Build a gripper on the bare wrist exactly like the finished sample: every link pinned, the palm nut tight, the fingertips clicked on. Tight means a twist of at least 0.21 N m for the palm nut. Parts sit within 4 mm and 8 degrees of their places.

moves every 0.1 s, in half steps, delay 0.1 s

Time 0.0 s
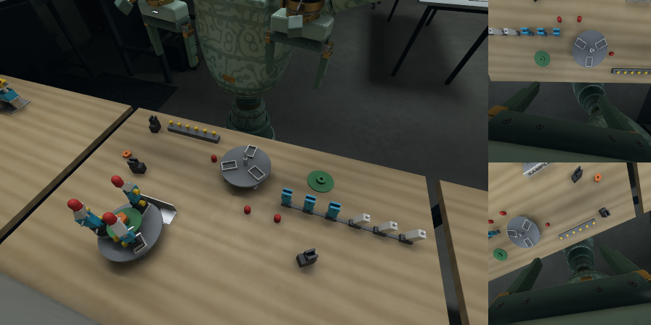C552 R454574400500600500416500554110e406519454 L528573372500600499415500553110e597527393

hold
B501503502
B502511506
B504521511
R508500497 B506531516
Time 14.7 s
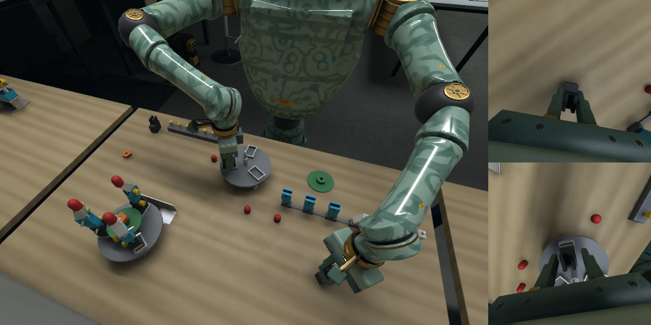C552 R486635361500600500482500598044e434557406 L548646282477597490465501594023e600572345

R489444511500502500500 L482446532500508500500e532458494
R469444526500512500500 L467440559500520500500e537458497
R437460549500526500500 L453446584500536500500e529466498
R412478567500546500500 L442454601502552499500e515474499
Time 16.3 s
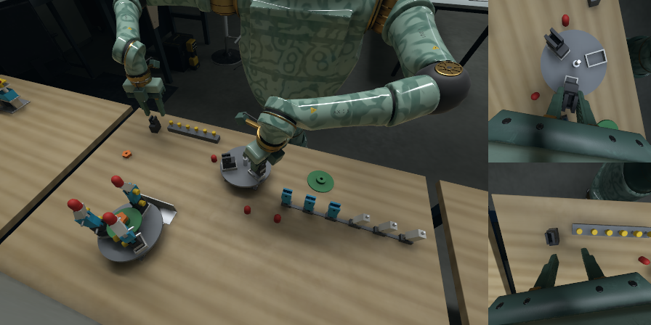C552 R416630414500600500599500485044e411557485 L508630351484597518576501565023e587564344

R475528520 L501508502
R492522507
hold
hold
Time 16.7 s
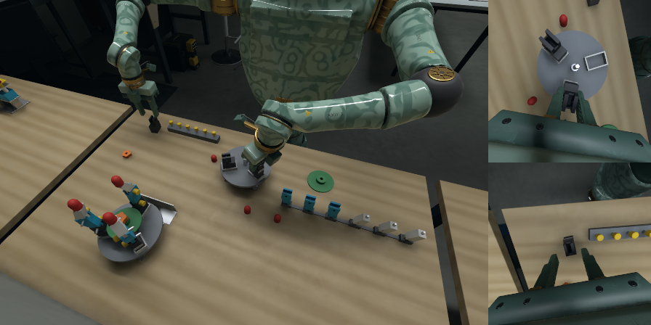C552 R411636418500600500598500480044e411557486 L508631352484597518576501565023e587564344

L502498499
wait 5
R502500499
hold
hold
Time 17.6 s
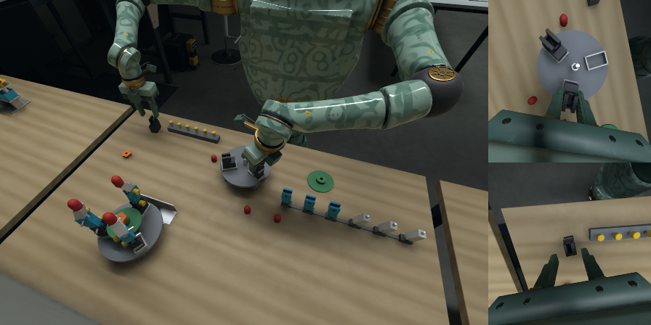C552 R411636418500600500598500481044e411557486 L508631352484597518576501565023e588564344

hold
R500504500 L500502500
R500508500 L500506500
R502510499 L500508500
R503510501 L502504499
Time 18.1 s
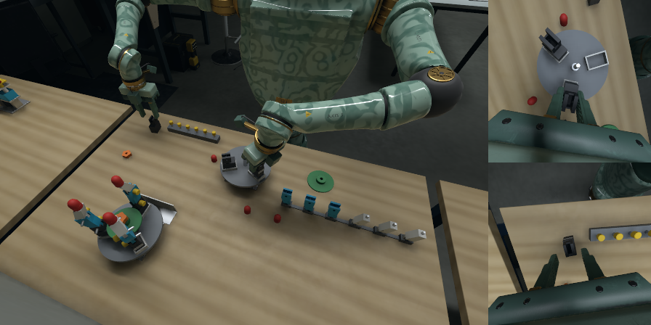C552 R411637417500600500598500481044e411557485 L508632352484597518576501565023e587565345

R503510501
R502510499 L503500501
R500510500
R500510500 L501500502
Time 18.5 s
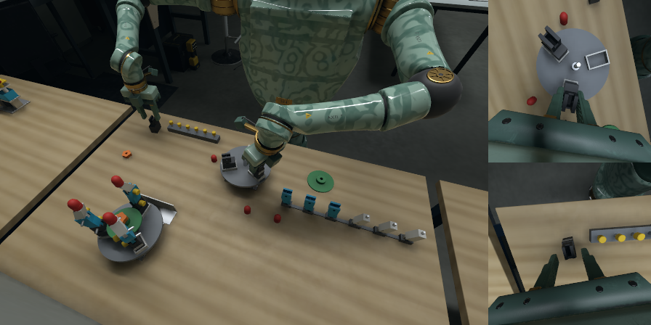C552 R411640417500600500598500481044e411558484 L508633352484597518576501565023e588565345

R500510500500502500500 L501500502
R501510502 L501502502
R501510502 L501504502
R502510499 L500506500
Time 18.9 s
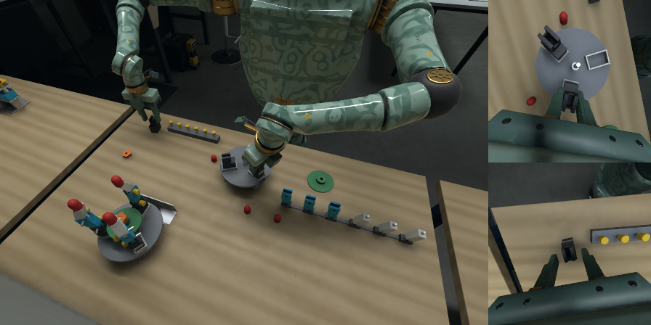C552 R411642417500600500598500480044e410558484 L508633352484597518576501565023e588566345

R502510499 L500506500
R500510500 L500504500
R500510500 L500502500
R501510502 L500502500
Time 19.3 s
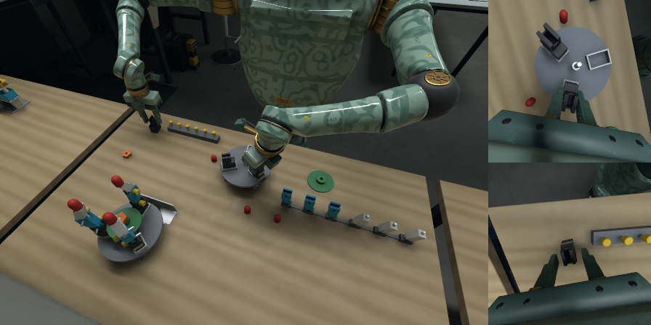C552 R411645417500600500598500480044e410558482 L508635352484597518576501565023e587567345

R501510502 L501504502
R500510500 L501504502
R500508500
R501504502
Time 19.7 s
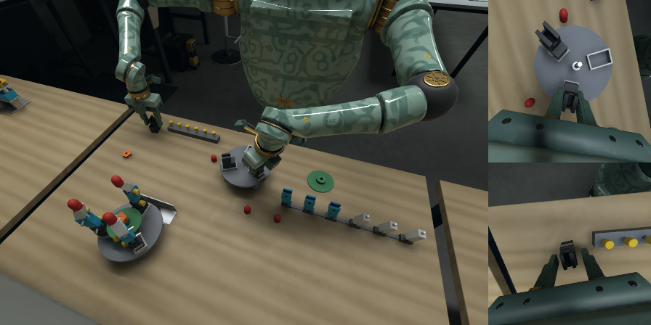C552 R411647417500600500598500480044e410559481 L508636352484597518576501565023e587567345

hold
hold
hold
R500500500500500500460 L500500500500500500527
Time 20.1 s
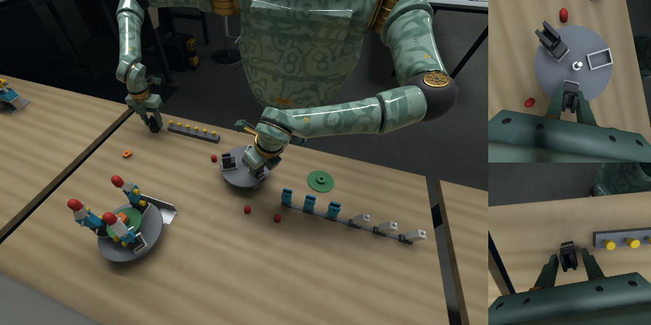C552 R411647417500600500598500480044e410559481 L508636352484597518576501565023e587567345

R500500500500500500460
R503498501500500500462
R503498501
R500492500 L503494501
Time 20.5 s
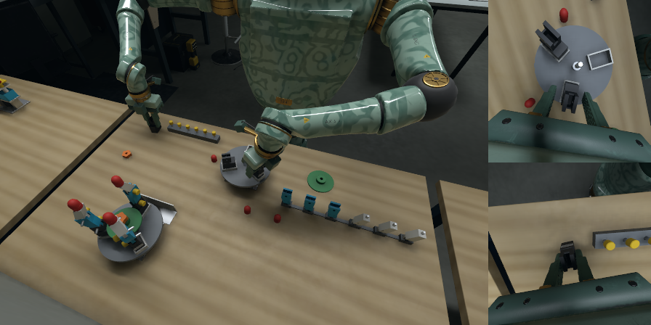C552 R412647417500600500598500480023e410559481 L508636352484597518576501565050e587567345

R500478500 L503482501
R511460496 L503466501
R537440484 L506448500
R566432471 L523444500
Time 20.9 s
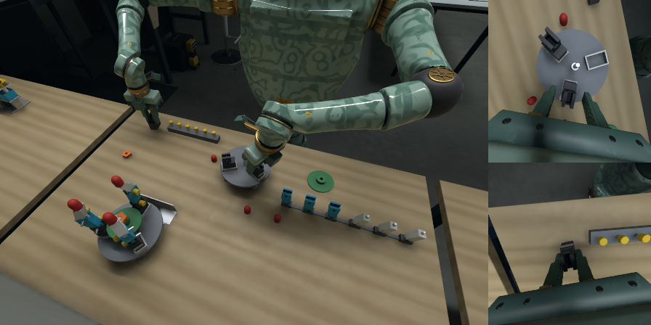C552 R413641416500600500598500480023e410558483 L508631352484597518576501565050e588565344

R591438459502502499500 L555458503
R609448450502506499500e485490433 L587480504497494497500
R615460448500506500500 L610504502489484489500
R617468447500506500500 L619522498485478482500
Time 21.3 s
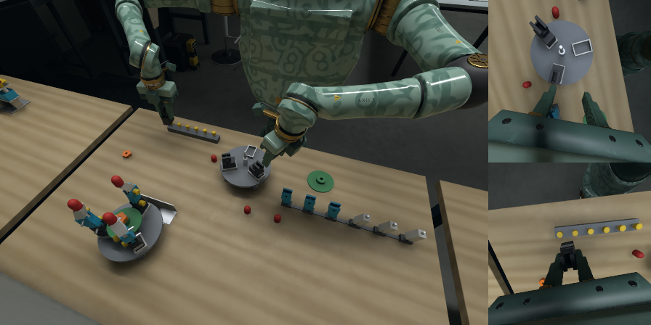C552 R437628405499600500597501476023e408556469 L526624352486598513572502569050e604557343

R620476449499506498500 L620534500484474480500
R621482446499506498500 L616542501484474480500
R621488446499508498500e527498368 L608552502487480483500
R621492446499508498500 L591556502491488488500
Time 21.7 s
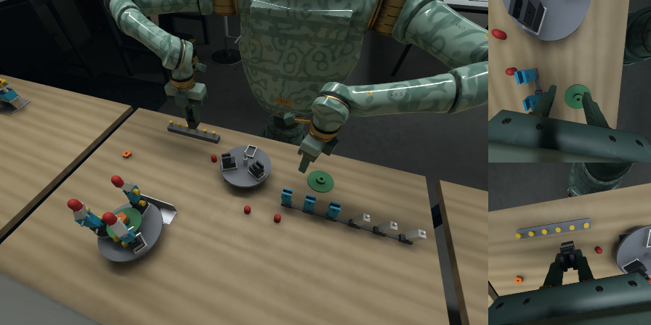C552 R463624394499600500596501471023e411556442 L550633352497600500559502581050e621557346

R621496448499506498500 L565558503497494493500
R621502448499506498500 L539550502
R619510447499506498500 L518536502
R609516450 L506522500
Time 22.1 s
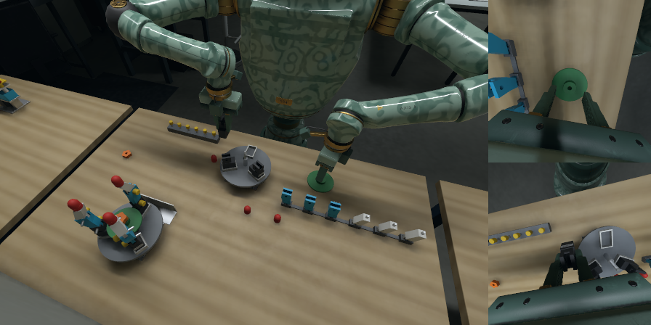C552 R488624382499600500594501467023e426559415 L560644352500600499557501582050e627563348

R591526459499502498500 L501510502
R564530472
R533530485
R513524495
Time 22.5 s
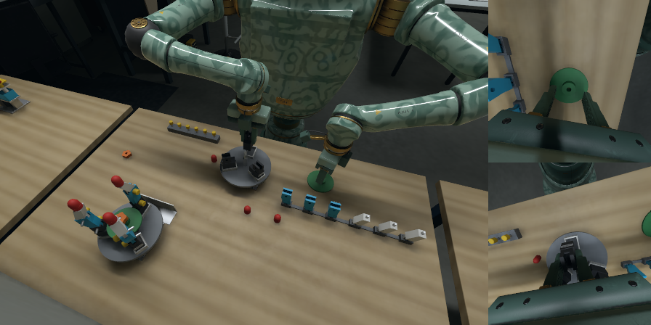C552 R503630375499600500594501466023e438564403 L560645352500600499557501582050e627563348

hold
L500500500
hold
hold
hold
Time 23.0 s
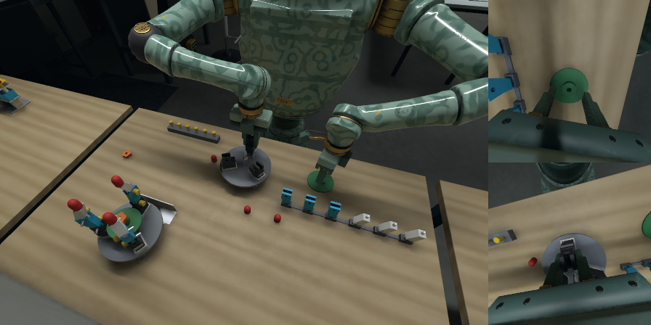C552 R503632375500600500594500466023e438565403 L560645352500600499557501582050e627564348

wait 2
R500502500
R500506500 L500502500
R500510500 L500506500
L500508500
R498502501 L502508499
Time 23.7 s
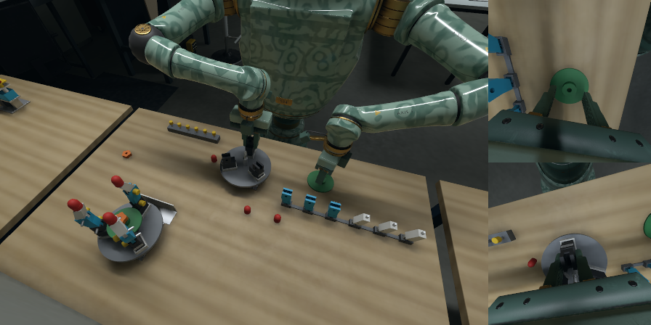C552 R503633375500600500594500466023e438566403 L560646352500600499557501582050e627564348

L502510499498498501500
R499500503 L501510502
R499504503 L501508502500500500500
R501508502 L500508500
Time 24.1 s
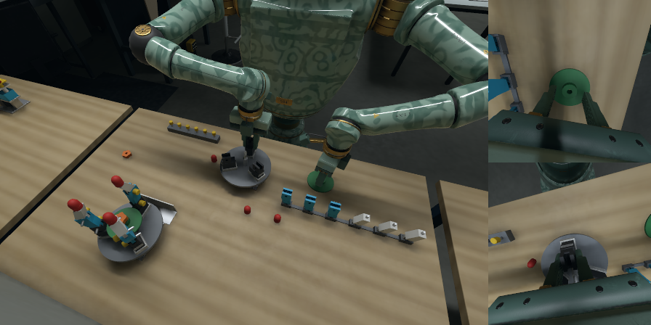C552 R503633375500600500594500466023e438566403 L560648352500600498556502583050e627565349

R500508500 L500508500
R500506500 L500508500
R500506500 L501510502
R501506502 L499510503
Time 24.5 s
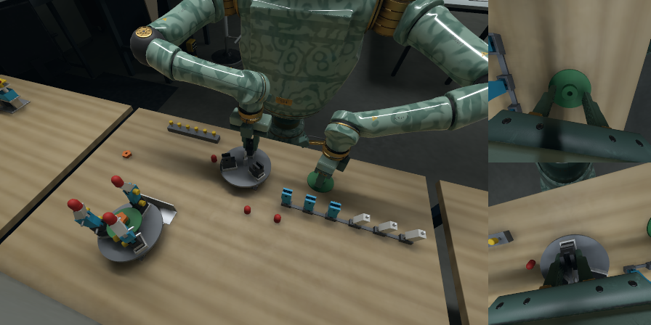C552 R503635375500600500594500466023e438568403 L560650352500600498556501583050e626567349

R501504502
hold
hold
R501502502500502500526 L500500500500500500460
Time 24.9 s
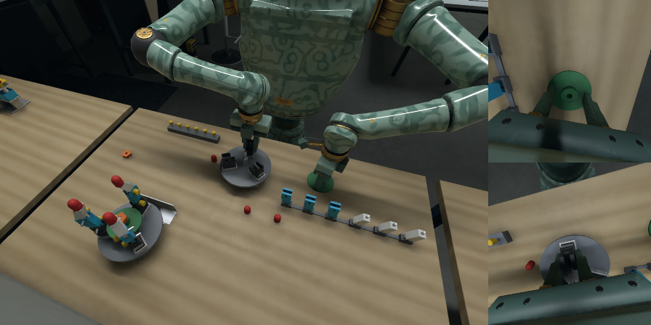C552 R503636375500600500594500466023e438568403 L560651352500600498556501583050e626567349

L500500500500500500460
R500502500500500500500 L500498500500500500468
hold
R501492502 L501494502
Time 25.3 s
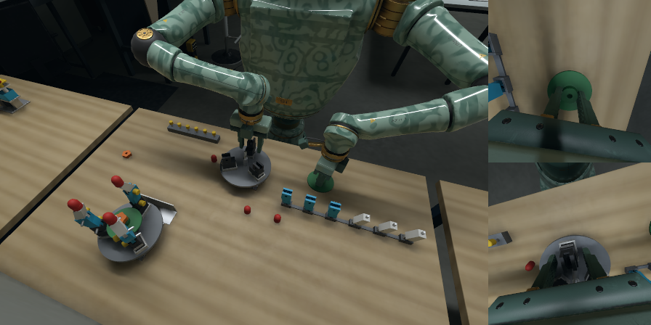C552 R503637375499600500594500465049e439568403 L560651352500600498556501583029e626567349

R501478502 L501482502
R494460502 L493462503
R482440503500498500500 L476436505
R456438504500490500500 L453420507
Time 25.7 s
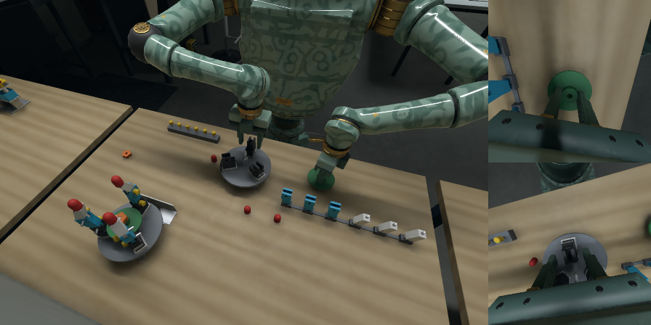C552 R502628375499600500594500466049e436563404 L558643352500600498556502583029e625563348

R417454506500474500500 L428416512
R384474510500454500500 L408420516
R372492512500434500500 L396432518
R370504513501418502500 L389442518
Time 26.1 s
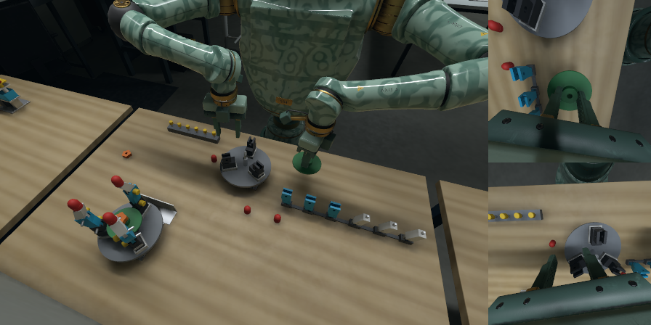C552 R479622377500600499600500499049e422554419 L539626355500600498556501583029e607552343

R369512511501408502500 L387452519
R369518511501402502500 L383460518501502502500
R369522511500402500500 L383472518
R371524510500402500500 L393488517
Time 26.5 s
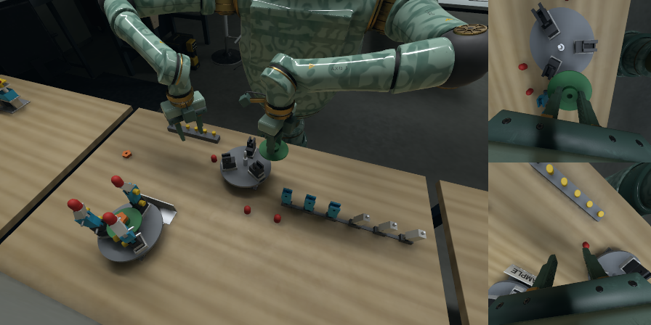C552 R450626379500600500576500565049e412551438 L513618359501600499557500582029e582547345

R374526511501402502500 L415508513
R376530510501404502500 L441522509
R373532509501404502500 L472526504
R373536509501410502500 L492522501
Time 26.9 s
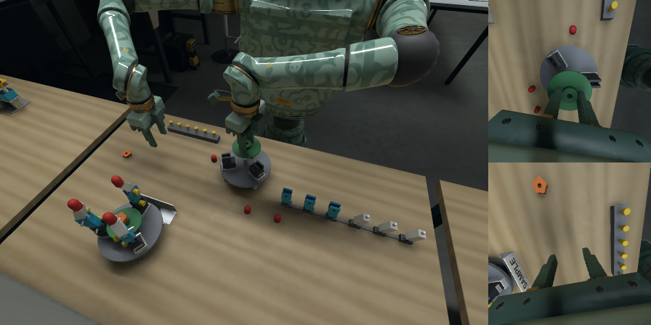C552 R422632382500600500513500599049e410552448 L500621362500600499557501582029e569550349

R376540510500422500500 L501512497
R386540509498442501500
R407542507499464503500
R436538505499482503500
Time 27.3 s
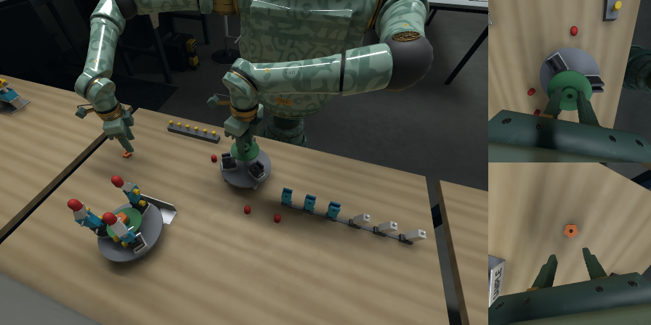C552 R397641384501600500469500595049e409556448 L499622361500600499557501582029e569552349

R468532499
R489524500501498502500
hold
R502502499
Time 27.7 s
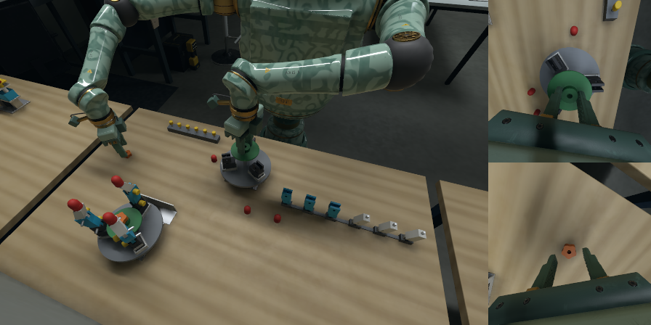C552 R393646384500600500466500594049e410558446 L500622361500600499557501582029e569552349

hold
hold
L501502502
R500502500 L501506502
R500506500 L501508502498500501500
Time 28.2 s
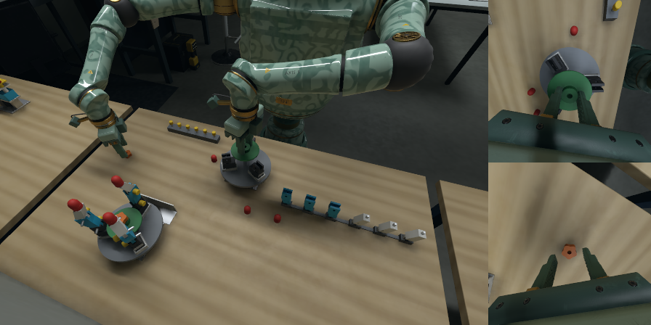C552 R393647384500600500466500594049e410559446 L500623361500600499557501582029e569552349

R500508500500502500500 L502508499
R502506499 L502510499
R503506501e500498496 L500510500
R501506502498500501500e500496500 L501510502
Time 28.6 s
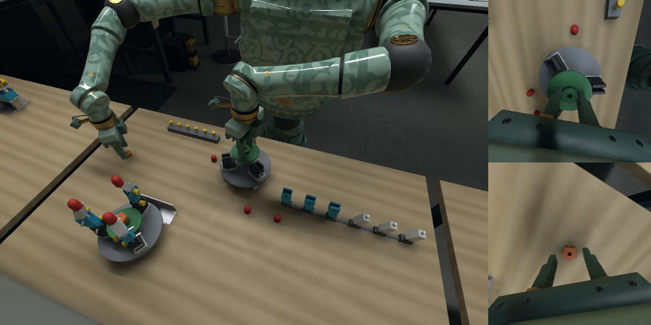C552 R393648384500600500467500594049e410559445 L500625361499600498557502582029e569554349

R500506500 L501510502
R501506502 L501510502
R503508501 L500510500
R502506499 L500510500
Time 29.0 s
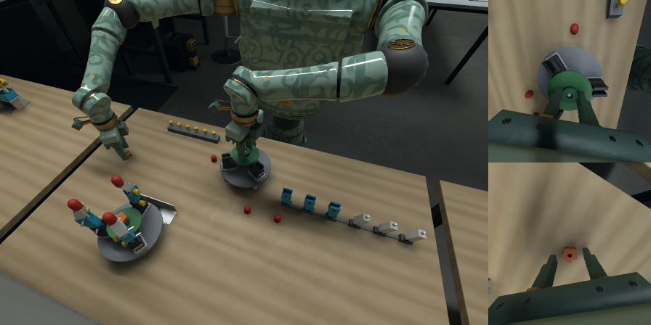C552 R393650384500600500467500594049e410560445 L500628361499600498557502582029e568555349

R500506500 L501510502
R500506500 L503510501
R501508502 L502510499
R501508502 L500510500
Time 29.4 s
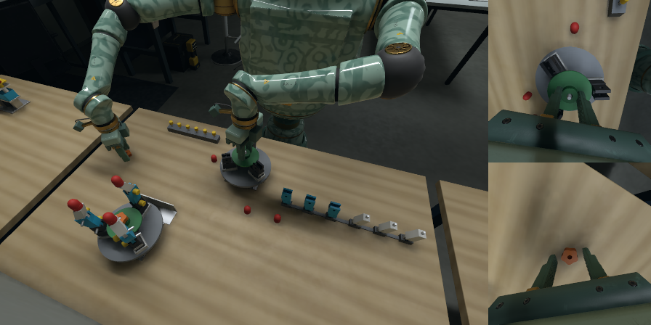C552 R393652384500600500467500594049e411560444 L500630361500600498557502582029e568557349

L501508502
L501502502
hold
hold
R500500500500502500460 L500500500500500500513
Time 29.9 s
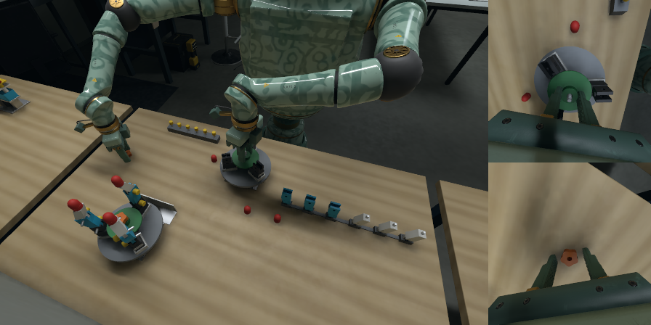C552 R393653384500600500467500594049e411561444 L500631361500600498557502582029e568558349

R500500500500502500460
R502498499500500500472
hold
R501496502 L501496502
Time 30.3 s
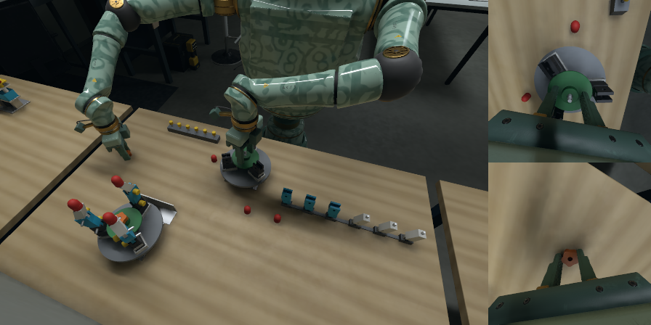C552 R393653384500600500468500595028e411561444 L500632361500600498557502582042e568558349

R501484502 L501484502
R508470499 L504468499
R534460494 L514452492
R564454489 L530444482500498500500
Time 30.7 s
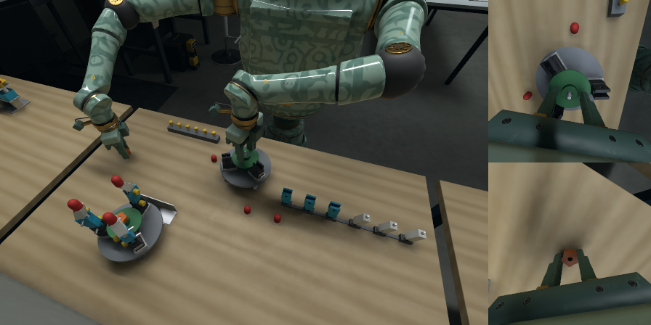C552 R395648384500600499468500595028e410558446 L500627361499600498557502582042e570553349

R592454483500498500500 L560454460500494500500
R610460480502496499500 L585472442500492500500e590470477
R617464477502492499500 L601486432500488500500e599484480
R619464476500486500500 L606496430501484497500e606494486
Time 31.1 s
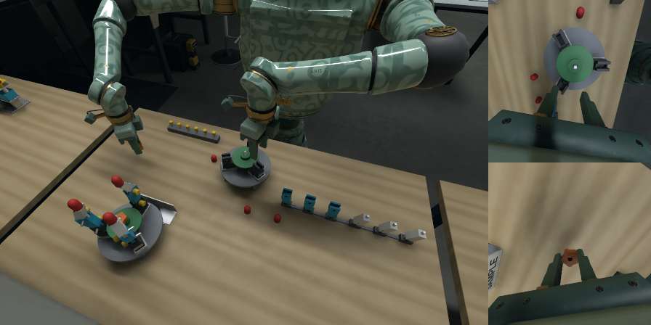C552 R415639380499600500466500594028e411553444 L514618351499600498553503585042e588547344

R620466478499482498500 L607506432501484497500
R620468478501480497500 L605514433499484498500
R617470477502480499500 L603520433499486498500
R617470477500478500500 L601526432500486500500
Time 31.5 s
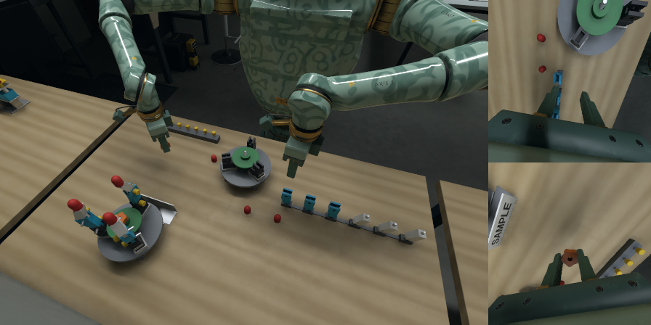C552 R438633375499600500455500589028e413550437 L535619338499600498543502590042e605548343

R619470476499478498500e538476430 L597536434500486500500
R619470476499480498500e545476427 L588544443499490498500
R618472479501482497500e550488428 L561552462499494498500
R618474479501486497500 L533558479
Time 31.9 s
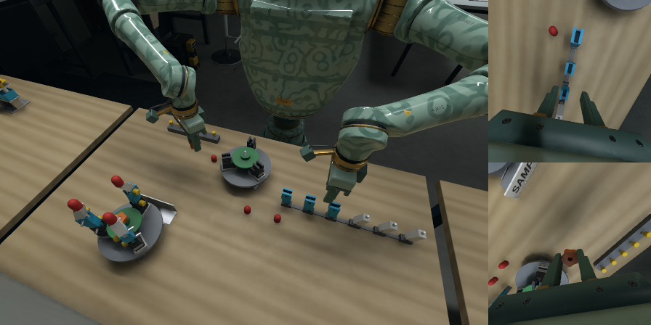C552 R467626369499600500440500580028e424545417 L558628323500600498534502594042e624556347

R614478479 L512546491
R607480479500498500500 L503526497
R592490483 L501512502
R572500488
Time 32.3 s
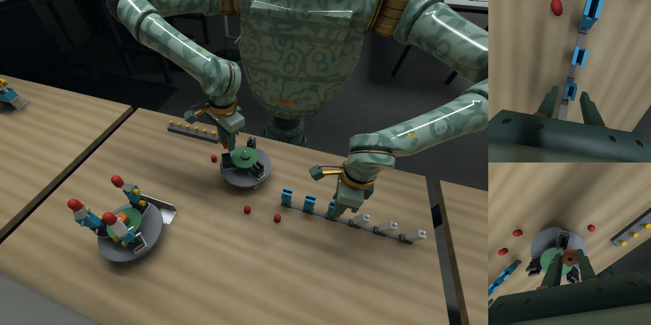C552 R491621364499600500436499577028e438544403 L560637321500600498534501594042e624560347

R540512493
R514518497
R502512499
hold
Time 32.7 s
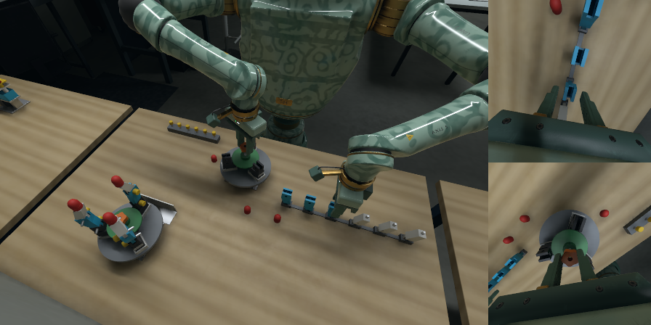C552 R499624363499600500436499577028e442546400 L560637321500600498534502594042e624560347

hold
hold
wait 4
R499498503
hold
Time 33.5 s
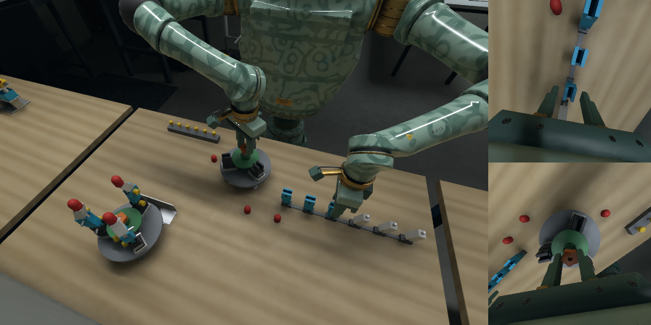C552 R499624363499600500436499577028e442546400 L560637321500600498534502594042e624560347

hold
R500500500
L500502500
R501502502 L500506500
R501504502499498498500 L500510500
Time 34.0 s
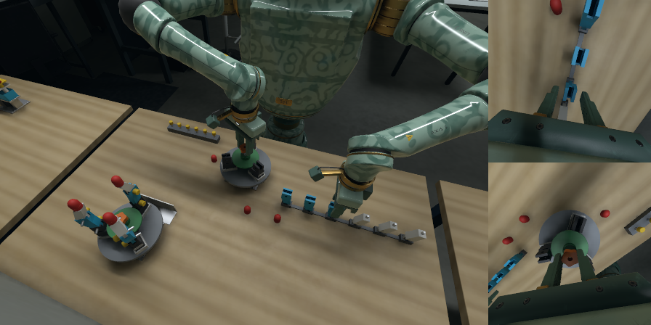C552 R499624363499600500436499577028e442546400 L560638321500600498534502594042e624560347

R501504502 L501510502
R501504502 L499510503
R500504500 L501510502
R500504500 L500512500
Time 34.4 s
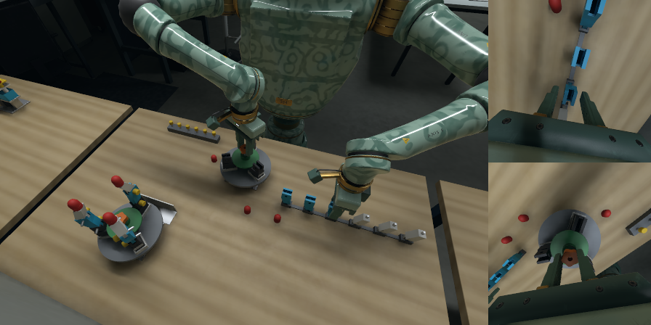C552 R499625363500600500436500577028e442547400 L560641321500600498534502594042e623562347

R501504502 L500510500
R501506502 L500510500
R501506502 L501510502
R501508502 L501510502
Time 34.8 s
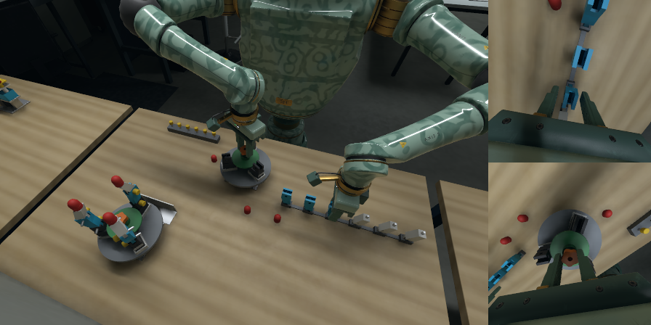C552 R499627363500600500436500577028e442548400 L560643321501600498534502594042e623563347

R501506502 L501508502
hold
R499500503
hold
L498498501
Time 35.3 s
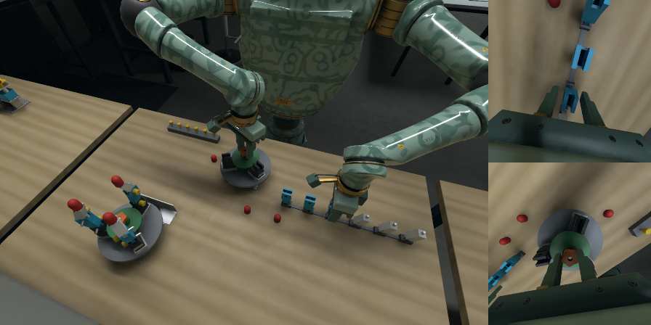C552 R499627363500600500436500577028e442548400 L560644321500600498534502594042e623564347

R499500503500526500500
R499500503500574500500
R499500503500606500500
R499500503500616500500
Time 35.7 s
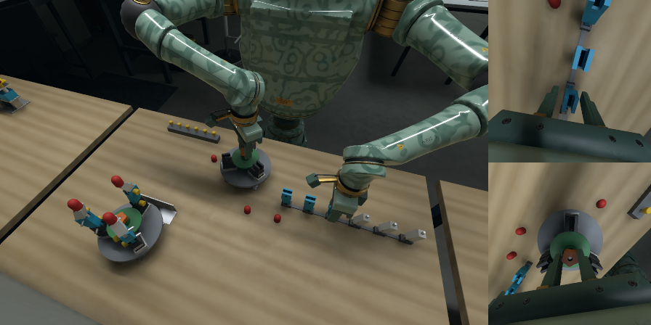C552 R499628363500600499477501597028e441551400 L560644321500600498534502594042e622564347

R499500503500620500500
R499500503500620500500
R499500503500618500500
R499500503500618500500
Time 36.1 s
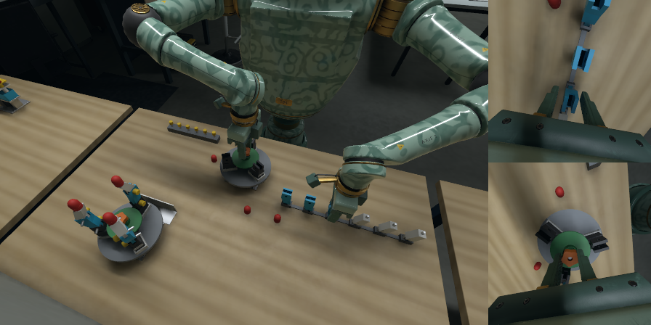C552 R499628363499600499562501578028e440556401 L560644321500600498534502594042e622564347

R499500503500616500500
R499500503500620500500
R499500503500616500500e495538508
R499500503500616500500
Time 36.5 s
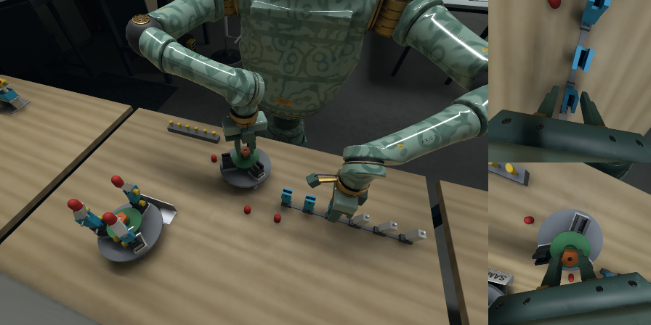C552 R499628363499600500600501501028e439563402 L560644321500600498534502594042e623564347

R499500503500618500500
R501500502500620500500
R501500502500618500500
R501500502500616500500
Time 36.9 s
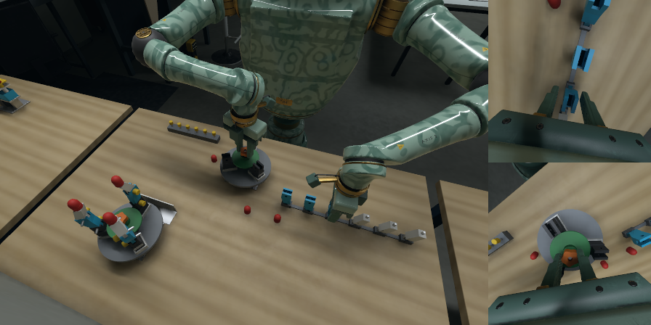C552 R499628363499600500563500422028e439570403 L560644321500600498534502594042e622564347

R501500502500616500500
R501500502500616500500
R501500502500616500500
R501500502500616500500e504522505
